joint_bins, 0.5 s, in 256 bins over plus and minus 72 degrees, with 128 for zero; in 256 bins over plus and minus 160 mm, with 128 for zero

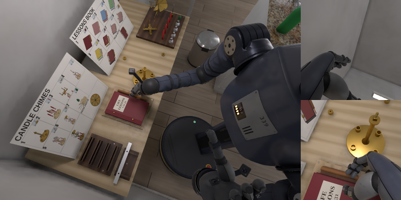R joints -3 13 -7 116 -11 -103 145, 439 -305 65, 61 8 -78, -51 -72 -47, 21, tips 15 29 124, 24 65 125, 6 65 126, -10 40 65, -22 39 59. L joints 8 7 -24 140 14 25 51, 319 82 620, 16 -70 70, -3 -71 -70, 96, tips 15 12 123, 21 -106 124, 4 -106 125, -13 -107 122, -28 -104 102. Torso joints 792. Camera 462 65 898, -12 -35 -93, -98 20 6

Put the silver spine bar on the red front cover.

138 134 116 135 127 114 108 56 128 128 128 128 128 128 128 128 128 128 128 129 128 128 128 128 128 128 128 128 128 128 255 128 128 128 128 128 128 128 128 128 128 128 128 128 128 128 128
